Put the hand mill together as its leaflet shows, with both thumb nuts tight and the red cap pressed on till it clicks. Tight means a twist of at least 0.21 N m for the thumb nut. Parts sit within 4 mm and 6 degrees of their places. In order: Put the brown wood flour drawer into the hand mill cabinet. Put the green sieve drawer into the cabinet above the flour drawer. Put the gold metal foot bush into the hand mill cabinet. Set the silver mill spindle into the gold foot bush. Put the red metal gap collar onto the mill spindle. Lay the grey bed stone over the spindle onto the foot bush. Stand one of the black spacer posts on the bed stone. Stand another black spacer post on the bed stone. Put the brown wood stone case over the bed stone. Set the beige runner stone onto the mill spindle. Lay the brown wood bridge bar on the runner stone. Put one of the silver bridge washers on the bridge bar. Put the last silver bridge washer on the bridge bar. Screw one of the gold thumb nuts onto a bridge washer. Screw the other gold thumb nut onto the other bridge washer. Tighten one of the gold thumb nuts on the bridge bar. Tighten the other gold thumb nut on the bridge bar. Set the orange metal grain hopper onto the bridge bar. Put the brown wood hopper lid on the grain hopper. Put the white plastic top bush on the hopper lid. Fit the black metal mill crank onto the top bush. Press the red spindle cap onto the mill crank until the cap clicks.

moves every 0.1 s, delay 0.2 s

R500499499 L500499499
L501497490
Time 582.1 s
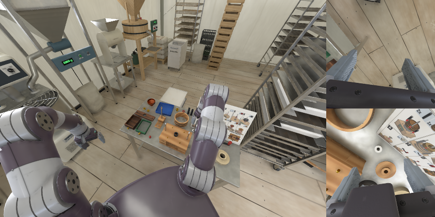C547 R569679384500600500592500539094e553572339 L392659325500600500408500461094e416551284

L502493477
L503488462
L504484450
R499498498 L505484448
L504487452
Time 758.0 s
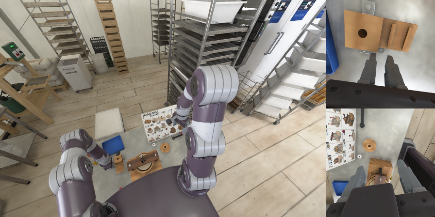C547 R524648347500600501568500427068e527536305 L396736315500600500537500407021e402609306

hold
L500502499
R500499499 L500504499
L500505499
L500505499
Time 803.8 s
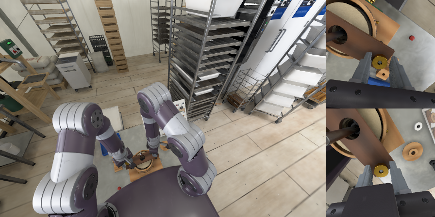C547 R485683322500600500496500600038e491556315 L442683305500600500434500425038e442556295

R500500499500444500500e505502494 L500499499500444500500e500499501
R500500499500444500500 L500500499500444500500
R501499499500445500500 L500500499500445500500
R501499499500445500500 L500499499500444500500
R500500500500448500462 L500499499500448500462
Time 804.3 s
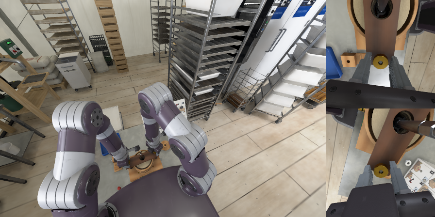C547 R485682322500600500407500537038e491555315 L442682305500600500542500409038e442555296

R500499499500468500500 L501499499500468500500
R500499499500488500500
hold
R500499499500505501500 L500499500501505500500
R500499499500526501500 L500499500501525500500
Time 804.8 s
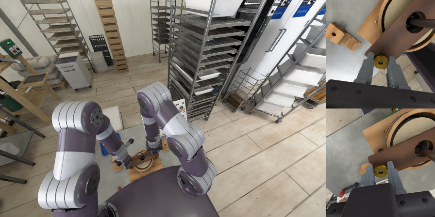C547 R485682322500600500401500488028e491555315 L442682305500600499580499441029e442555296

R500499499500548500500 L500499500500548500500
R500499499500558500500 L500499500500559500500
R500499499500560500500 L500499500501561500500
R500499499500561500500 L500499499501561500500
R501499499500560500500 L501499499500560500500
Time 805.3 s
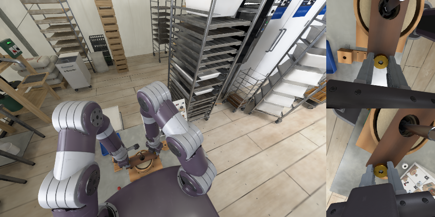C547 R485682322500600500416500555028e491555316 L442682305500600500523499403029e442555296

R501499499500560500500 L501499499500560500500
R501499499500559500500 L501499498500559500500
R501499499500560500500 L500499498500559500500
R501499498500558500500 L500499498500558500500
R501499498500558500500 L500499498500558500500
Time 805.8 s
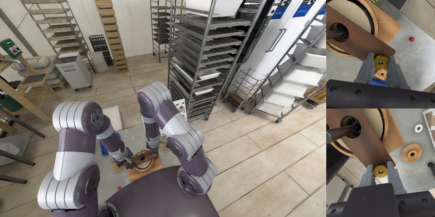C547 R485682322500600500523500597028e491555315 L442682305500600500416500445029e442556296

R500499498500559500500 L500499497500559500500
R500499498500559500500 L499499497500559500500
R500499498500560500500 L499499497500560500500
R500499498500560500500 L499499497500560500500
R500499498500561500500 L499499497500560500500
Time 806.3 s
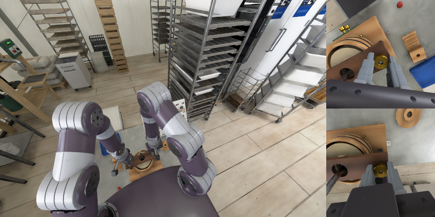C547 R484682322500600500597500523028e490555315 L442682305500600500413500550029e442556295

R500499498500560500500 L498499497500560501500
R500499498500560500500 L498499498500561501500
R500499498500560500500 L498499498500560501500
R500499498500560500500 L498498499500559501500
R500498498500560500500 L498498499500560501500
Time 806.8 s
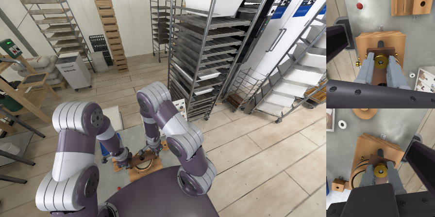C547 R485682322500600500563500422028e490555315 L442682305501600500508500600029e442556295

R500498498500557500500 L498498499500558500500
R500498498500537500500 L498498499501537500500
R500498498500515500500 L498498500501514501500
hold
hold
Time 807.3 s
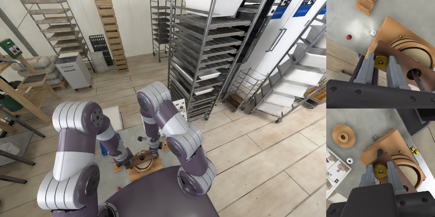C547 R485682322500600500489500401028e490555316 L442682305500600500576500565029e442556296

L500500499500500500500
hold
hold
hold
L500499499500500500500
hold
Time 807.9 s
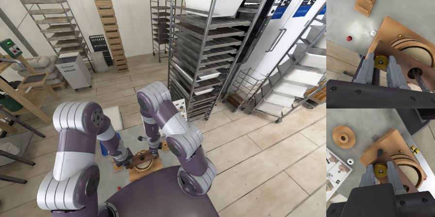C547 R485682322500600500489500401028e491555316 L442682305500600500577500564029e442556296

hold
hold
hold
R500498498500475500515 L499499499501473500515
R500499498500450501510 L498499500501448500509
R501499498500439500500 L499499499500439500500
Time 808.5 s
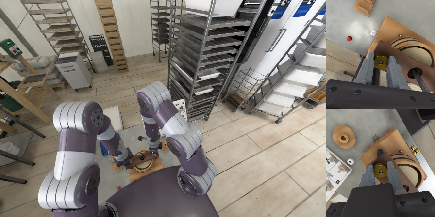C547 R485682322500600500492500400028e491555316 L442682305500600500575500567030e442556296

R501499499500438500500 L500500498499439500500
R501500499500439500500 L501500498499440500500
R501500499500440500500 L501500499500440500500
R500500498500440500500 L501499499500440500500
R500500498500440500500 L500499498500440500500
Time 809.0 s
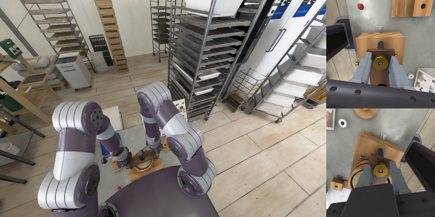C547 R485682322500600500591500459038e491555315 L442682305500600500462500592038e442556296

R500500499500441500500 L500499498500441500500
R501500499500440500500 L500500499500440500500
R501500499500441500500 L500500499500440500500
R501499499500440500500 L500500498500440500500
R501499499500440500500 L500500498500441500500
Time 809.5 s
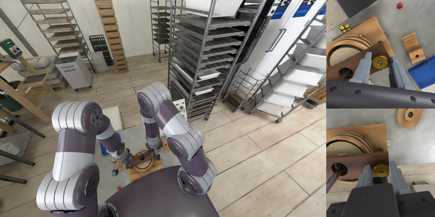C547 R485682322500600500583500556038e491555316 L442682305500600500401500517038e442555296

R501500499500440500500 L500500498500441500500
R500500499500440500500 L501499499500440500500
R500500498500440500500 L501498499500440500500
R501499498501441500500 L500498499500441500500
R501499499500441500500 L500499499500441500500
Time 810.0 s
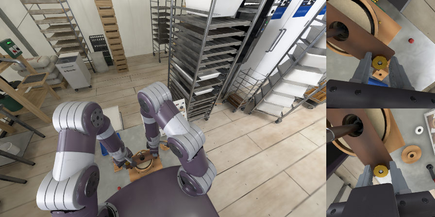C547 R485682322500600500474500597038e491556315 L442682305500600500452500412038e442556296

R500499500500441500500 L501500500500440500500
R500499500500440500500 L501500500500440500500
R501499499500440500500 L500499500500441500500
R501499499500444501462 L500499499501445500462
R500499499500466501500 L500499499501465500500
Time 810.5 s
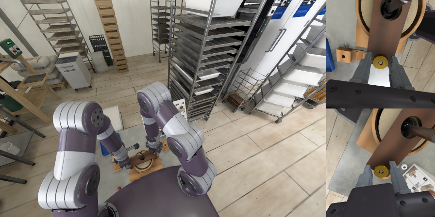C547 R485682322500600500402500519038e491555315 L442682305500600499558499418038e442556296

R500499499500488500500
hold
R501499499500505500500 L500499499500505500500
R501499499501526500500 L500499499500525500500
R501499499500548500500 L500499499500548500500
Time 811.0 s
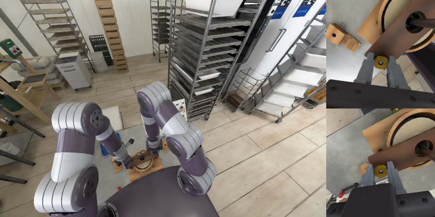C547 R485682322500600500401500490028e491555316 L442682305500600500579500438029e442556296

R501499499500559500500 L500499499500559500500
R500499498500561500500 L500499499500562500500
R500499498500561500500 L500499499501562500500
R501500498500561500500 L500499499500561500500
R501500498500560500500 L501498499500559500500
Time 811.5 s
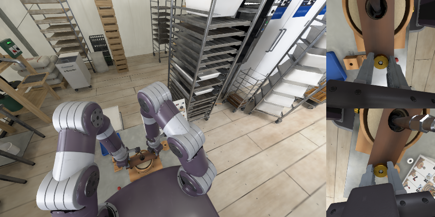C547 R485682322500600500430500572028e491555315 L442682305500600500500500400029e442556296

R501499498500561500500 L501498499500560500500
R501499498500560500500e499500500 L501498499500560500500e500500495
R501499498500560500500 L501498498500560500500
R501499498499559500500 L500498498500559500500
R501499498499560500500 L500498498500560500500
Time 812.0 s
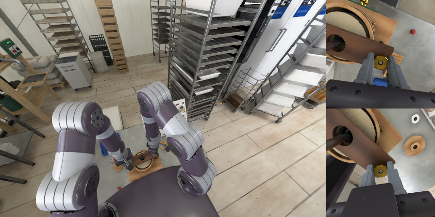C547 R485681322500600501535500594028e491555315 L442682305500600500410500456029e443555295

R501499498500560500500 L500498498500560500500
R500499498500560500500 L499498498500560500500
R500499498500559500500 L499498498500560500500
R500499498500560500500 L499499498500560500500
R500499498500561500500 L499499498500560500500
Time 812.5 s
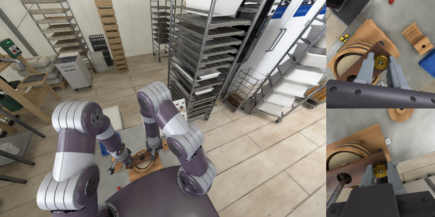C547 R485681322500600500600500510028e491555315 L442682305500600500421500562029e442555295

R500499498500560500500 L498499498500560500500
R500499498500559500500 L498499498500559500500
R500500498500560500500 L498499499500560500500
R500500498500559501500 L498499499500560500500
R500500498500556501500 L498499499500556500500
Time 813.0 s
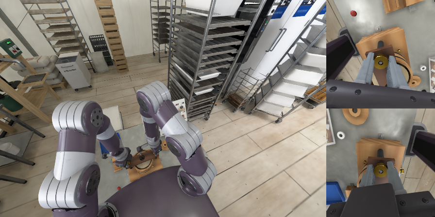C547 R485682322500600500542500409028e490555316 L442682305501600500532500595029e442555296

R500499498500535500500 L498499499501534501500
L498499499501512501500
R500499498500501500500
R500499498500500500500
L498499499500499500500
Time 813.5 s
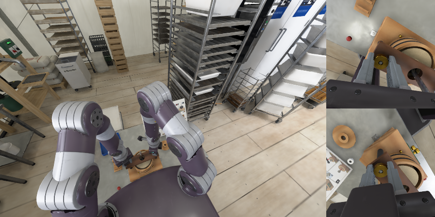C547 R485682322500600500489500401028e491555315 L442682305500600500577500564029e442555296

hold
hold
L500499498500500500500
hold
hold
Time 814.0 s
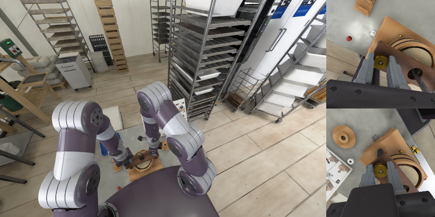C547 R485682322500600500489500401028e491555315 L442682305500600500577500564029e442555296

hold
R500499498500477500514 L499499499500476501514
R500499498500454500510 L499499500500453501509
R500500498500445500500 L498499500500444500500
R500500499500445500500 L499500499500444500500
R500500500500445500500 L500500499500445500500
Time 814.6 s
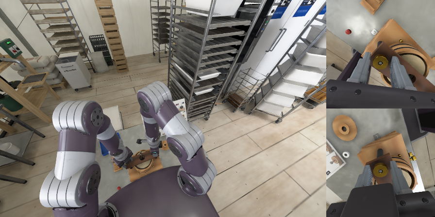C547 R485681322500600500532500405038e491555315 L442682305500600500543500590038e442555296

R501500500500444500500 L501499499500444500500
R501500499500445500500 L501499498500445500500
R501500498500446500500 L500500498500446500500
R501500498500445500500 L500500499500445500500
R501499499500446500500 L500500498500445500500
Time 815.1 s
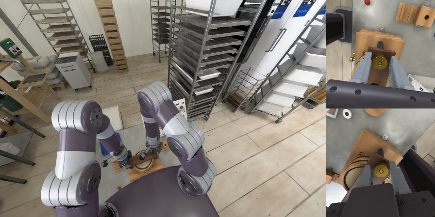C547 R485682322500600500598500479038e491555315 L442682305500600500444500583038e442555296

R501499499500446500500 L501500498500446500500
R501499499500445500500 L501500499500445500500e501501497
R501500499500446500500 L501499499500446500500
R501500498501445500500 L501499498500446500500
R500500498501445500500 L500500498500445500500
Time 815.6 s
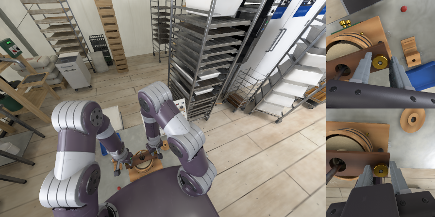C547 R485681322500600499569501573038e492554315 L442681305500600500400500495038e442554295

R500500499500446500500 L500500499500445500500
R500499499500446500500e503501497 L500498500500445500500
R501499499500445500500 L501498500500445500500e500499498
R500499499500445500500 L501499499500445500500e500501495
R500499499500445500500 L500499499500446500500e500501496
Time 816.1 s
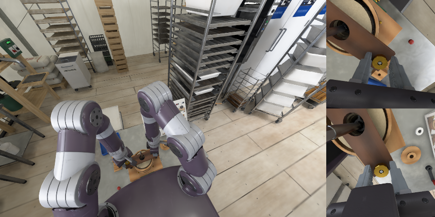C547 R485681322500600500473500596038e492554315 L442681305500600500453500412038e442554295

R500499499500445500500 L500499500500446500500e499501495
R500499500500446500500 L500499500500445500500e500501495
R501500500500446500500 L501499499499445500500e500501496
R501499500500449500462 L501499499499449500462e500501497
R500499499500468500500 L501499499499468500500e500501497
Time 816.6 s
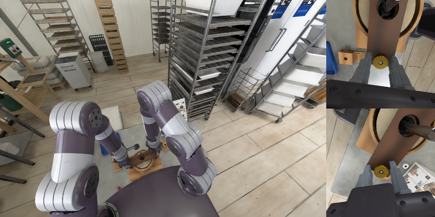C547 R485681322500600500404500527038e491554316 L442681305500600501551501414038e442554295

R501499499500489500500 Le500501496
Le500501496
R501499499501504500500 L500499500499505500500e500501497
R500499499500525500500 L501499500499525500500e500501497
R500499498500548500500 L501499500500547501500e501501497
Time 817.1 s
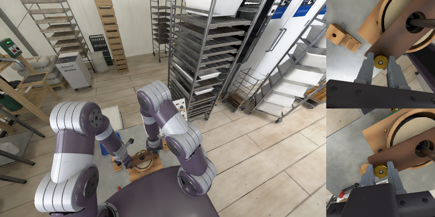C547 R485681322500600500401500489028e491555316 L442681305500600501580500440029e442555295

R501499498500559500500 L501499499500559501500e501501497
R501499498500562500500 L501499499500562500500e501501497
R501499498500561500500 L501499499500562500500e500501498
R501499498501561500500e499500502 L501499499500562500500e500502495
R501499498500561500500 L501499499500561500500
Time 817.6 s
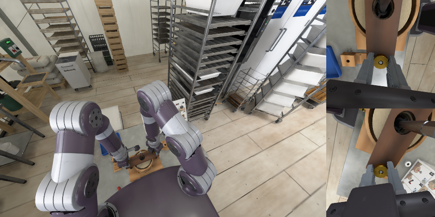C547 R485681322500600500430500572028e491555316 L442681305500600500502500400029e442555294

R501499498500561500500 L501499499500561501500
R501499498500560500500 L500499499500561501500
R501499498500560500500 L500500498500561501500
R501499498500560500500 L500500498500561500500
R501499498500560500500 L500500498499561500500
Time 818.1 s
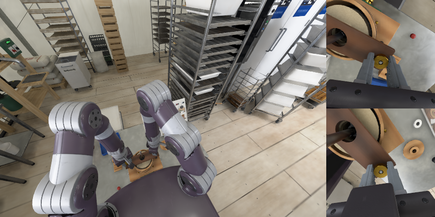C547 R485681322500600500524500597028e491554315 L442681305500600500416500445029e442554294

R501499498500560500500 L499500498499561500500
R501499497500559500500 L499500498499560500500
R501499497500560500500 L499500498499560501500
R500499498499561500500 L499500498500560501500
R500499498499560500500 L499500498500560500500e499501501
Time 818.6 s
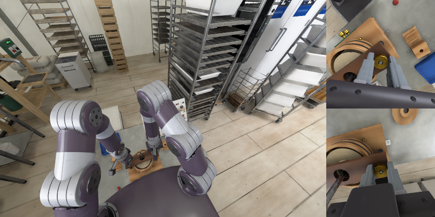C547 R485681322500600501600500509028e491554315 L442681305500600500422500562029e442554295

R500499498500560500500 L499500498500560500500e499500502
R500499498500560500500 L498500498500560501500
R500499498500559500500 L498500499500560501500e499500501
R500499498500559500500 L498500499500560501500e499500501
R500499498500556500500 L499499499500557500500e500500501
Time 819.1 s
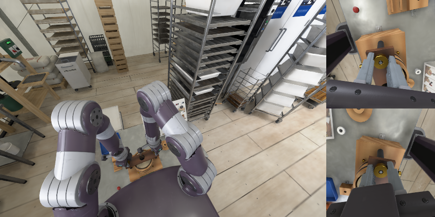C547 R485681322500600500561500420028e491555316 L442681305500600500510500599029e442555296

R500499498500535500500 L499499499500535500500e500499501
R500499499500512500500 L499499499500512500500e500501491
R500499499500502500500 Le500502490
Le500501490
hold
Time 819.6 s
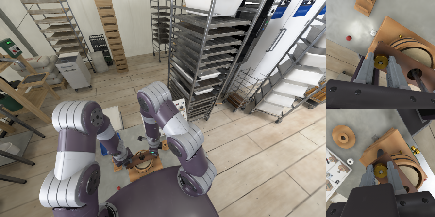C547 R485682322500600500489500401028e491555316 L442682305501600500576500565029e442555296

hold
R500499499500475500514 L499499500500475501515
R500499499500450500510 L499499500500450501509
R500499498500440500500 L499500499500440500500
R500499498500439500500 L500499499500440500500
R500499498500439500500 L500499498500439500500
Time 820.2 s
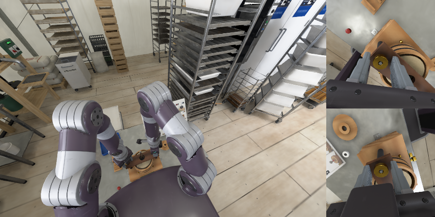C547 R485682322500600500535500406038e491555316 L442682305500600500539500592038e442555296

R501500498500441500500 L500500498500440500500
R501500499500440500500 L500500499500440500500
R501500499500440500500 L501500499500440500500
R501500499500440500500 L501500499500440500500
R501500499500440500500 L501500498500441500500
